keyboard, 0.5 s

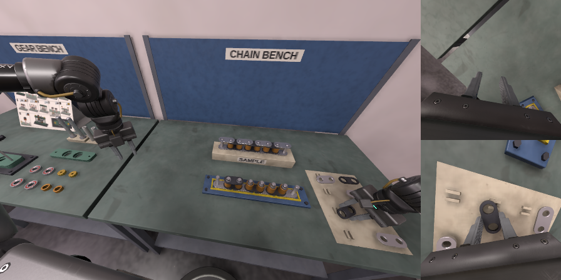R 516 543 219, -12 97 19, -31 -22 92, 36. L -318 392 371, 0 100 0, 86 0 52, 39. Base. Camera 564, 0 66 75, 100 0 0

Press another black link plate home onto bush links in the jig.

R> a1 r11 e1 x36
